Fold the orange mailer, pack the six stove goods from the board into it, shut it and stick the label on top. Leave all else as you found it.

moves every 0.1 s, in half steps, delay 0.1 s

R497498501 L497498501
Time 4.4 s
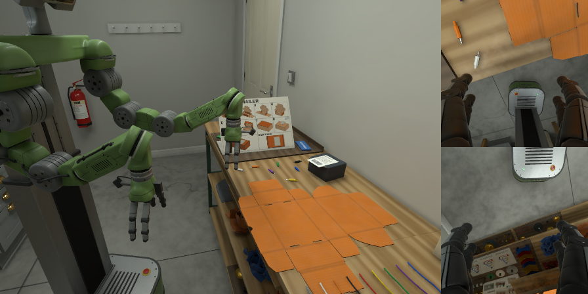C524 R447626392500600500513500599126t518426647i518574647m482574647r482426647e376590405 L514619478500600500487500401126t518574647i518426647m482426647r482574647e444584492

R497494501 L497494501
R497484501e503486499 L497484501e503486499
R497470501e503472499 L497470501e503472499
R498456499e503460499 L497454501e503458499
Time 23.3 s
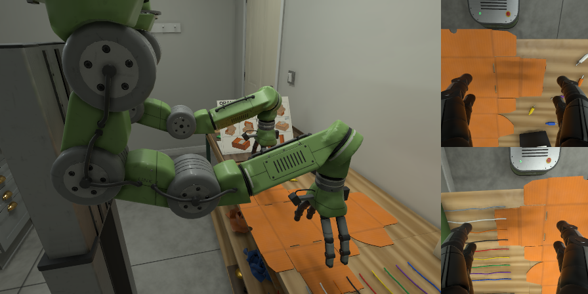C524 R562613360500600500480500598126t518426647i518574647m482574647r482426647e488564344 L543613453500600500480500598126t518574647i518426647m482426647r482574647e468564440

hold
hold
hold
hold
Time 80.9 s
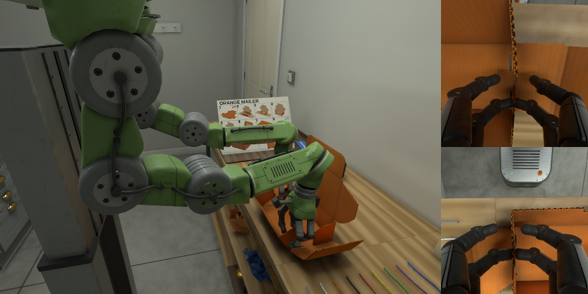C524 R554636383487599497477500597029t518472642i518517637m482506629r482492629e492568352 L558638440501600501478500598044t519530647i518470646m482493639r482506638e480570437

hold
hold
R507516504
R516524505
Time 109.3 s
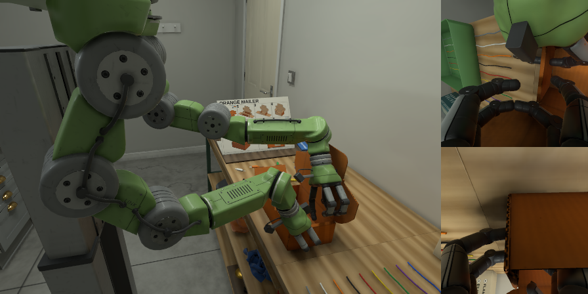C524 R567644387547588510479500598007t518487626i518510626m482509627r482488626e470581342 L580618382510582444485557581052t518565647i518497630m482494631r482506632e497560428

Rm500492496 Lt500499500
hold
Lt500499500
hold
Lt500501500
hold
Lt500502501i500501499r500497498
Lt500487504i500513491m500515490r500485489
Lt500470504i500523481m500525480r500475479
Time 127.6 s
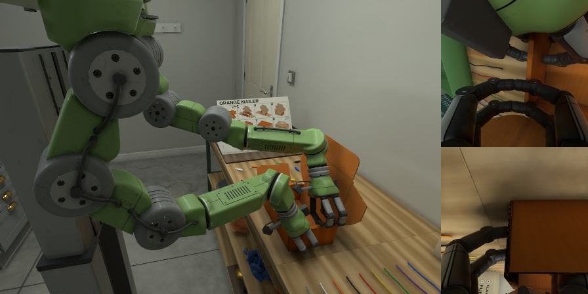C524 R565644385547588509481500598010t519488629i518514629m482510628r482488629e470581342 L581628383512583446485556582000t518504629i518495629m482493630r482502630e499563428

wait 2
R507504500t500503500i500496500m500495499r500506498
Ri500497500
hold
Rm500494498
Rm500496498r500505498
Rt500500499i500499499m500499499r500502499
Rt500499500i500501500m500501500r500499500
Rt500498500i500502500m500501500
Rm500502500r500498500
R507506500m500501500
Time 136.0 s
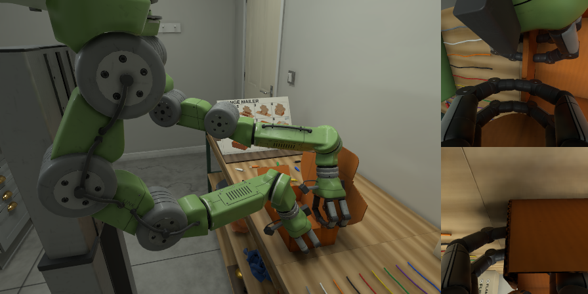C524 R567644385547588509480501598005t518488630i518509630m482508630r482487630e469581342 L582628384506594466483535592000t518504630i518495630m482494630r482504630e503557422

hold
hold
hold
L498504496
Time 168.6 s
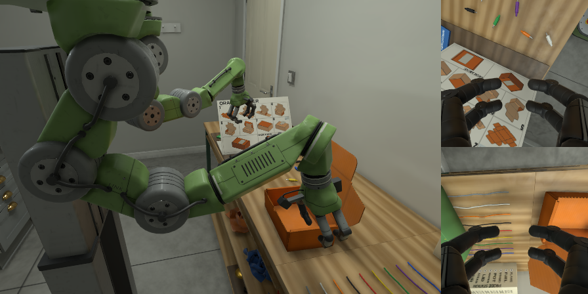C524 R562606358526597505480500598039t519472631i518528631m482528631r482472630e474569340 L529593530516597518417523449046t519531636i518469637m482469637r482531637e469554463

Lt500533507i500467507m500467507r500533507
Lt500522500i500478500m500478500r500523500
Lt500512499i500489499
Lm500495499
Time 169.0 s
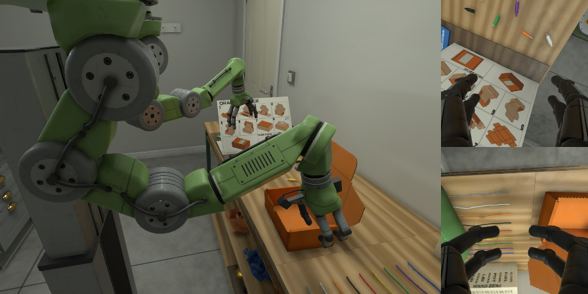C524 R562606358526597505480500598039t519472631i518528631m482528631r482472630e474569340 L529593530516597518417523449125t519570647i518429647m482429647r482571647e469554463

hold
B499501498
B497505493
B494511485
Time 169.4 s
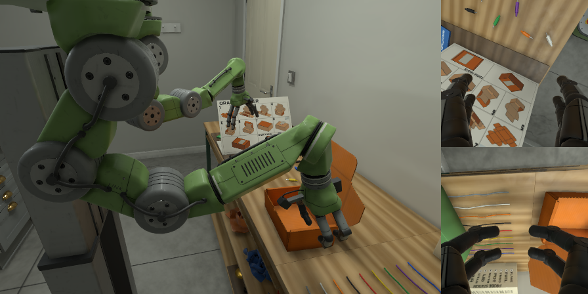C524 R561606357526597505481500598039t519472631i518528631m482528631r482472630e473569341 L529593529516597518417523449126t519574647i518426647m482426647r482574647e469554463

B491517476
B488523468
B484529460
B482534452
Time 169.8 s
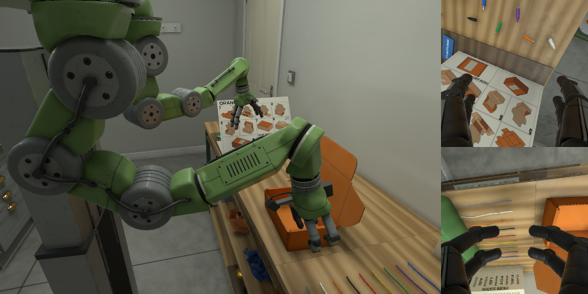C524 R552606354526597503490500599039t519472631i518528631m482528631r482472630e462569346 L535593528518597517413523457126t519574647i518426647m482426647r482574647e469554468

B480539445
B478543440
B475548434
B474552428
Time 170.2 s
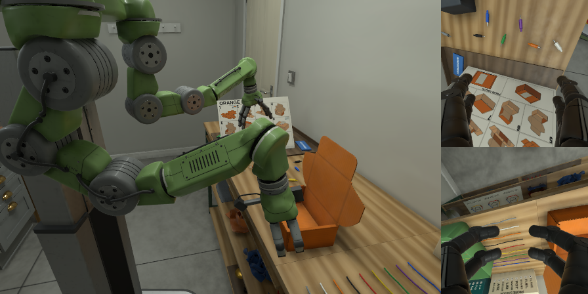C524 R533606350526597498507500600039t519472631i518528631m482528631r482472630e444569357 L547593525520597513407523472126t519574647i518426647m482426647r482574647e472554476

B473555424
B472557420
B471560417
B470562415
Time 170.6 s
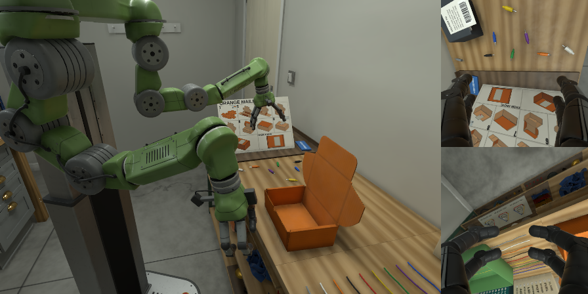C524 R508606350525597492529500596039t519472631i518528631m482528631r482472630e423569377 L561593517523597508403523494126t519574647i518426647m482426647r482574647e477554487

B470563414
B470563413
B470562413
B470561415
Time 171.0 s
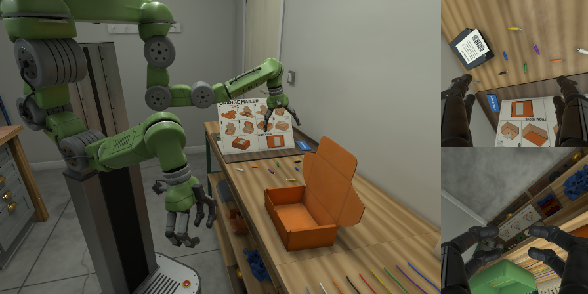C524 R481606357522597486552500585039t519472631i518528631m482528631r482472630e405569405 L574593506524597502405523519126t519574647i518426647m482426647r482574647e485554497

B471560417
B472558420
B473555424
B474552428
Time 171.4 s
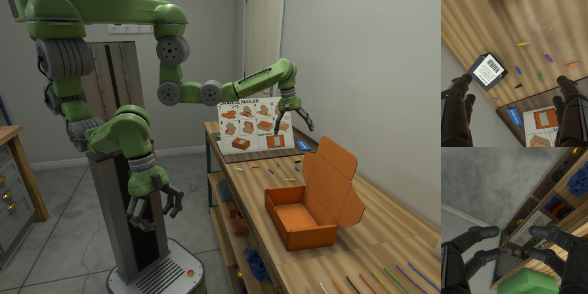C524 R459606369518596481571500571039t519472631i518528631m482528631r482472630e396569433 L583593492524597497412523540126t519574647i518426647m482426647r482574647e495554505

B476548433
B478543439
B480539446
B482534453
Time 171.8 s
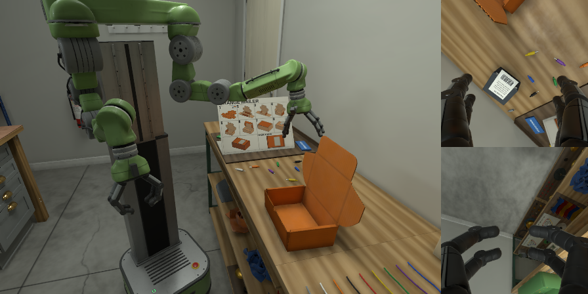C524 R444606382515596478582500557039t519472631i518528631m482528631r482472630e393569456 L588593481523597492420523556126t519574647i518426647m482426647r482574647e503554509

B485528460
B488522467
R497500498 B491517475
B493512484
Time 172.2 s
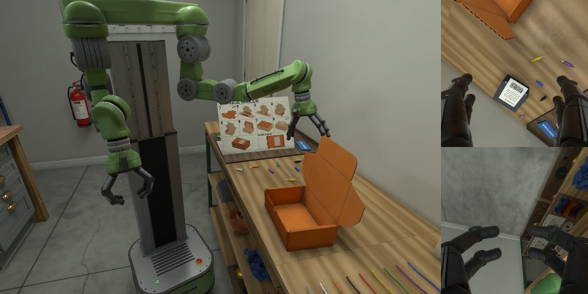C524 R436606390512596477588500548039t519472631i518528631m482528631r482472630e393569469 L590593474522597490426523563126t519574647i518426647m482426647r482574647e508554510

hold
hold
hold
hold
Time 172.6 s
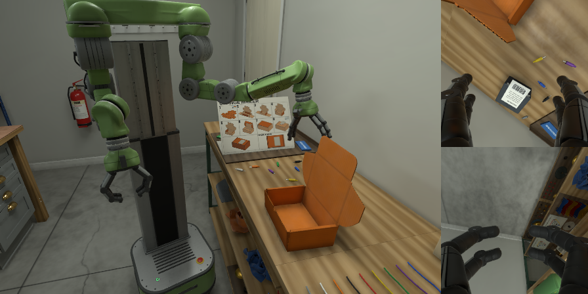C524 R435606391512597477588500547039t519472631i518528631m482528631r482472630e393569470 L590593473522597490427523564126t519574647i518426647m482426647r482574647e509554510

hold
hold
hold
R499504502e501506498 L498504503e501506498
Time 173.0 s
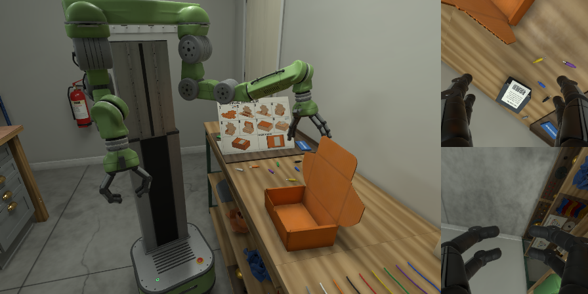C524 R435606391512597477588500547039t519472631i518528631m482528631r482472630e393569471 L590593473522597490427523564126t519574647i518426647m482426647r482574647e509554510

R497518501e501520498 L497518501e501520498
R497536501e501536498 L497534498e501536498
R497548501e500546500 L498546499e500546500
R497556501e499550502 L497556501e500550500
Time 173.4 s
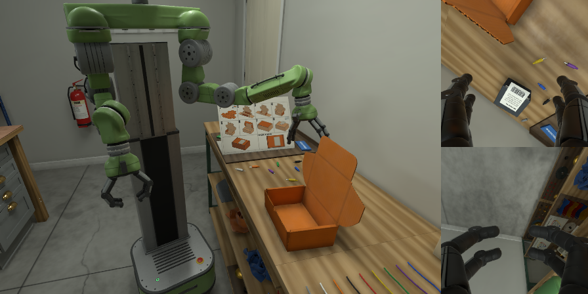C524 R435613391512597477588500547039t519472631i518528631m482528631r482472630e393576471 L590600473522597490427523564126t519574647i518426647m482426647r482574647e509561510

R497554501e500550500 L498554503e500550500
R499550502e500550500 L498548503e500550500
R499546502e501548498 L499544502e500548500
R499544502e501546498 L497544501e501546498
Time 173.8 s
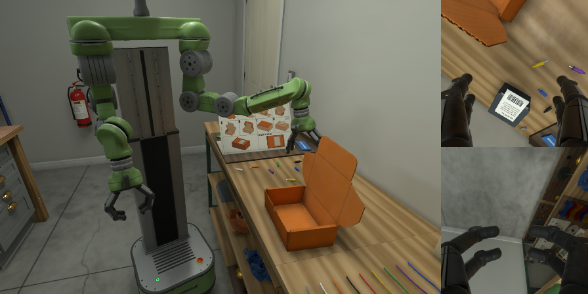C524 R435624391512597477588500547039t519472631i518528631m482528631r482472630e393586471 L590611473522597490427523564126t519574647i518426647m482426647r482574647e509571511

R497542501e501544498 L497540501e501544498
R497534501e501540498 L497532501e503540499
R497520501e501528498 L497520501e503528499
hold
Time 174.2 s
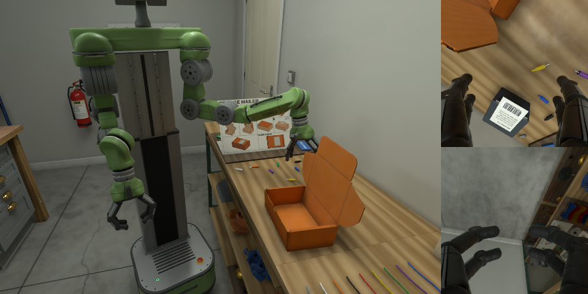C524 R435631391512597477588500547039t519472631i518528631m482528631r482472630e393594471 L590618473522597490427523564126t519574647i518426647m482426647r482574647e509579510

L499498502
hold
hold
hold
L522502543501488503500t500494500i500505500m500506500r500494500
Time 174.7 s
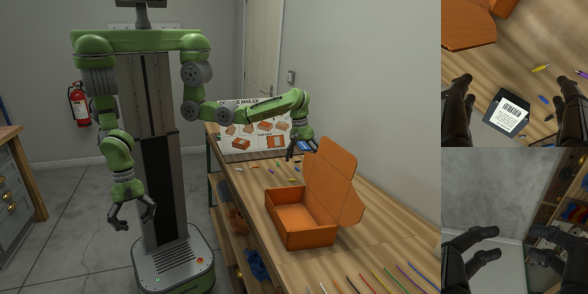C524 R435631391512597477588500547039t519472631i518528631m482528631r482472630e393594470 L590618473522597490427523564126t519574647i518426647m482426647r482574647e509579510

L545504586502476508500t500489500i500511500m500511500r500489500
L557502611501470510500t500489500i500511500m500511500r500489500
L559500612502470508500t500491499i500510499m500510499r500490499
L557498615503470509500t500494499i500510499m500510499r500490499
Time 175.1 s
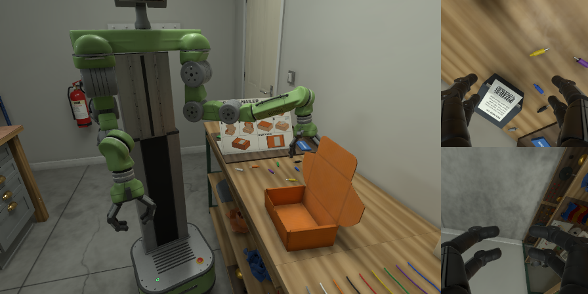C524 R435631391512597477588500547039t519472631i518528631m482528631r482472630e393594470 L600619490518598494416518552110t519563647i518437647m482437647r482563647e518576515

L552496614503470509500t500495500i500511500m500511500r500489500
L547500616502470508500t500495500i500512500m500512500r500488500
L541506617501470506500t500493500i500512500m500512500r500488500
L534504614501470506500t500492500i500505500m500505500r500490500
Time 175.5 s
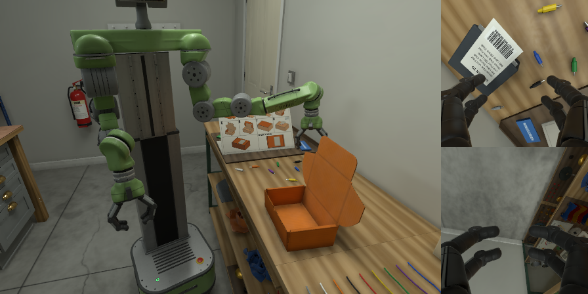C524 R435631391512597477588500547039t519472631i518528631m482528631r482472630e393594470 L611619514511599498406511533090t519556647i518450647m482450647r482550647e529570522

L526498612500472507500t500492500i500505500m500505500r500495500
L520496610500472507500t500492500i500504500m500503500r500497500e538480544
Re501502498 L516498612500474507500t500500501i500506500m500506500r500495500e541492548
L516500615502474508500t500488499i500524496m500524496r500476496
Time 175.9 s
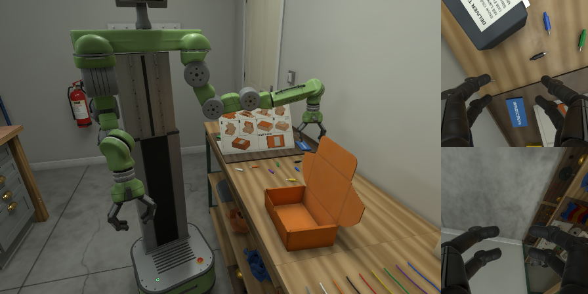C524 R435631391512597477588500547039t519472631i518528631m482528631r482472630e393595470 L617620537505600499401505513073t519546647i518457647m482456647r482543647e538566532

L520502613500474507500t500498500i500501500m500501500r500501500
L518518587500480504500t500497499i500496500r500505500
L511534557502488501500t500499500i500491501m500491501r500510501
R497500501 L504528524503494499500t499500500i500494500m500494500r500506500
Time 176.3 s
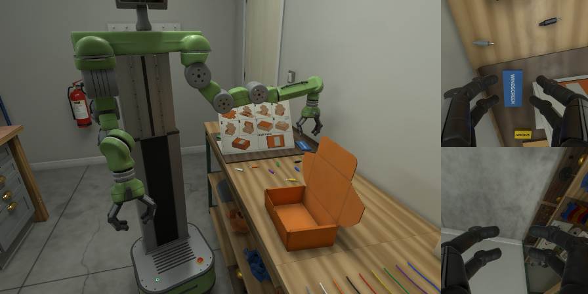C524 R435631391512597477588500547039t519472631i518528631m482528631r482472630e393594470 L621623557499600499400499497065t519542646i518462646m482461646r482539646e546562541

L500510504t500500501
Lt500501500
hold
hold
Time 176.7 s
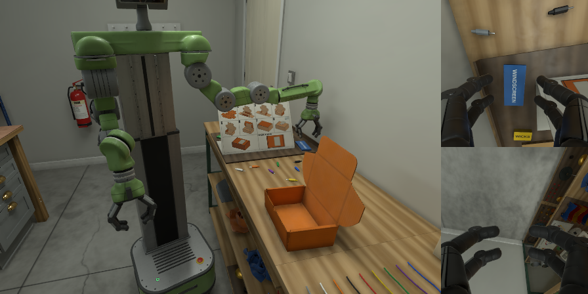C524 R435631391512597477588500547039t519472631i518528631m482528631r482472630e393594470 L621626559500600500400500495067t518542647i518458646m482458646r482542646e546563542

hold
L496538502
L493576503
L493588503
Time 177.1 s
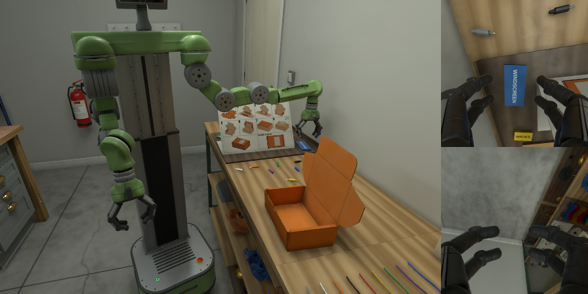C524 R435631391512597477588500547039t519472631i518528631m482528631r482472630e393594470 L621631559499600500400499495068t518542647i518458646m482458646r482542646e546567542

L498570503
L498548503
L498528503
L498512503
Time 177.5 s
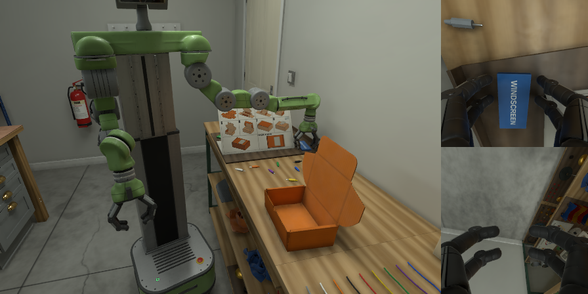C524 R436631391512597477588500547039t519472631i518528631m482528631r482472630e393594470 L621644560499600500400499495067t518542647i518458646m482458646r482542646e546571542

Li500499501
hold
Lm500500501r500500501
Lt500497500i500503501m500503501r500497501
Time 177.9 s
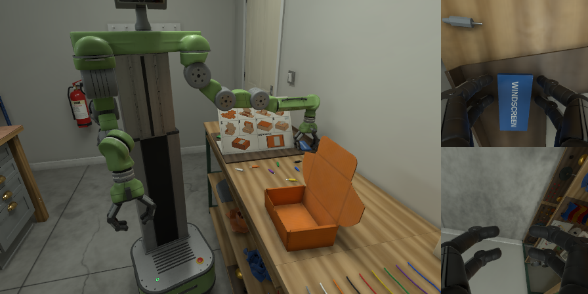C524 R435631391512597477588500547039t519472631i518528631m482528631r482472630e393594470 L621644560500600500400500495067t518542647i518459646m482458646r482543646e547571542

L494506501t500495500i500505500m500505500r500495500
Lt500495500i500505500m500505500r500495500
Lt500495500m500505500r500495500
L494506501t500495500i500505500m500505500r500495500
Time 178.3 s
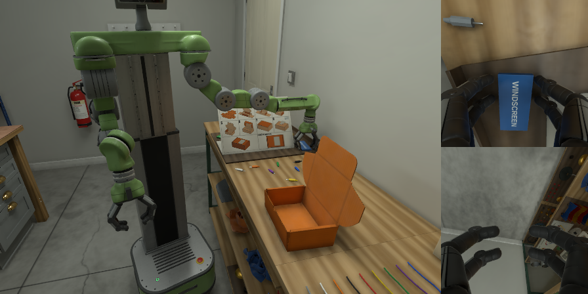C524 R435631391512597477588500547039t519472631i518528631m482528631r482472630e393594470 L621644560500600500400500495060t518537647i518461646m482461647r482541646e546571542

Lt500495500i500505500m500505500
Lt500495500i500505500m500505500r500495500
Lt500495500i500505500m500505500r500495500
Lt500499500i500500501m500505500r500495500
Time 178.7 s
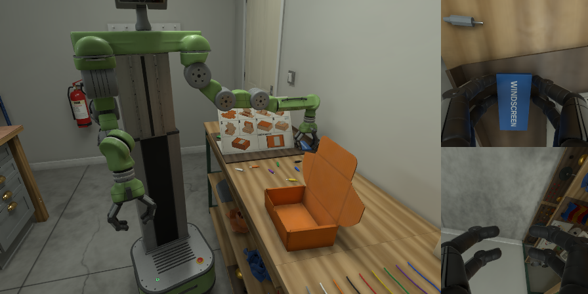C524 R435631391512597477588500547039t519472631i518528631m482528631r482472630e393594470 L621644560500600500400500495053t518533647i518464646m482465647r482538646e546571542

Lm500501500r500495500
Li500499500r500495500
Lt500497500i500503500m500503500r500498500
Lt500494499i500509499m500509499r500493499
Lt500490498i500514497m500515497r500488498
Lt500489498i500515497m500515497r500487498
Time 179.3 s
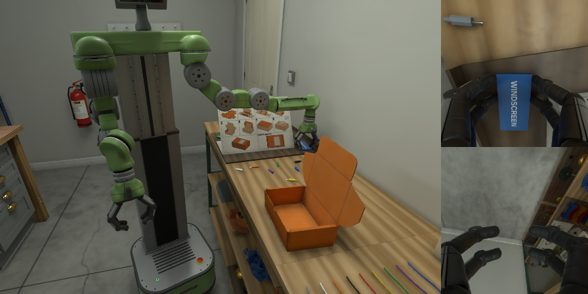C524 R435631391512597477588500547039t519472631i518528631m482528631r482472630e393594470 L621644560500600500400500495052t518533647i518465647m482466647r482534646e547571542

hold
L496502500t500490498
L495498497
L499496480500494500500
L500496462498490499500
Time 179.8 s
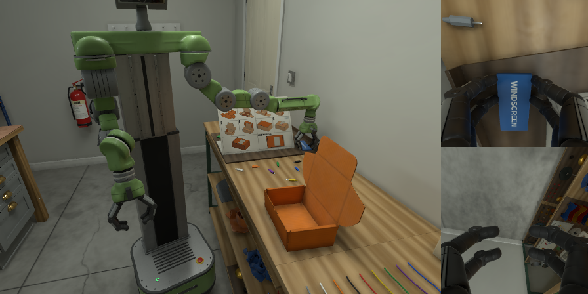C524 R436631391512597477588500547039t519472631i518528631m482528631r482472630e393594470 L621644559500600500400500494050t518532647i518466646m482467646r482533646e546571541

L499498450498486499500
L499500447500486500500
L499500447500486500500
L497500448500486500500
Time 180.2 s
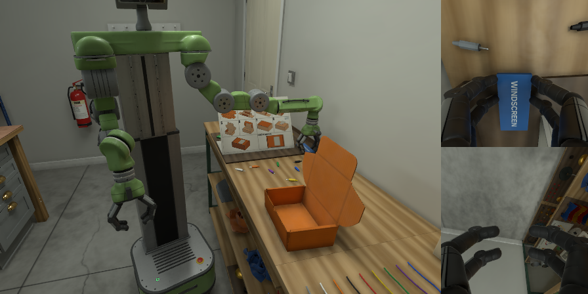C524 R435631391512597477588500547039t519472631i518528631m482528631r482472630e393594470 L622644548500600500401500484050t518532647i518466646m482467646r482533646e546571536

L496500457500490500500
L499500468498492499500
L499500483
L497500493
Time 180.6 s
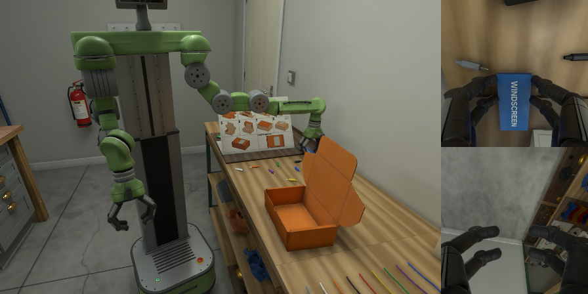C524 R435631391512597477588500547039t519472631i518528631m482528631r482472630e393594470 L622644541500600500402500478050t518532647i518466646m482467646r482533646e545571533

L497500501500500500500
hold
hold
L497498501t500493498i500510498m500510498r500491498
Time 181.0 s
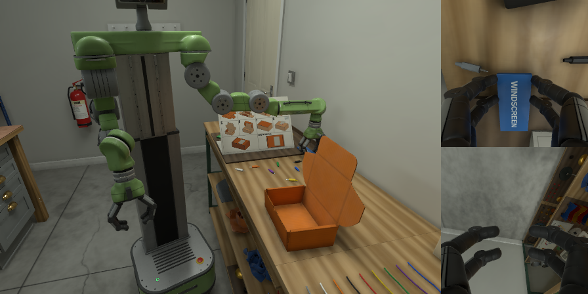C524 R435631391512597477588500547039t519472631i518528631m482528631r482472630e393594470 L622644541500600500402500478050t518532647i518466646m482467646r482533646e545571533

Lt500498500i500503500m500504500r500497500e502506501
L497500501t500501500i500499500m500499500r500501500
L497504501t500501500r500501500
Lt500502500i500498500m500498500r500502500
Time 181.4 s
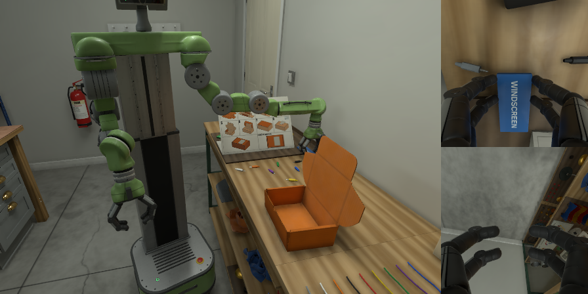C524 R435631391512597477588500547039t519472631i518528631m482528631r482472630e393595470 L622645541500600500402500478053t518534647i518465646m482465646r482535646e545572533

Lt500502500i500498500m500498500r500502500
Lt500505500i500495500m500495500r500505500
Li500496500m500496500r500504500
Li500498500
